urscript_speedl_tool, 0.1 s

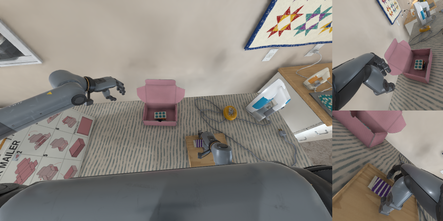R 220 731 211, 2 100 0, -6 0 100, 36, tips 17 11 113, 27 82 114, 6 44 75, -13 40 67. L -241 483 378, 10 99 11, -66 14 -74, 32, tips 17 -22 124, 26 -71 124, 6 -71 125, -15 -71 121. Base. Head -5 59. Camera 1661, 0 86 51, 100 0 0

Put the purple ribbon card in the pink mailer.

speedl(in_tool([0.004, -0.001, 0.045, -0.04, -0.01, -0.04]), a=5) # right
rq_move(159) # right
set_thumb([0.000, 0.000, 0.000]) # right
set_index([0.000, 0.000, 0.000]) # right
set_middle([0.000, 0.000, 0.000]) # right
set_ring([0.000, 0.000, 0.000]) # right
speedl(in_tool([0.000, 0.000, 0.000, 0.00, 0.00, 0.00]), a=5) # left
rq_move(171) # left
set_thumb([0.000, 0.000, 0.000]) # left
set_index([0.000, 0.000, 0.000]) # left
set_middle([0.000, 0.000, 0.000]) # left
set_ring([0.000, 0.000, 0.000]) # left
set_base([0.000, 0.000, 0.00])
set_head([0.00, 0.00])
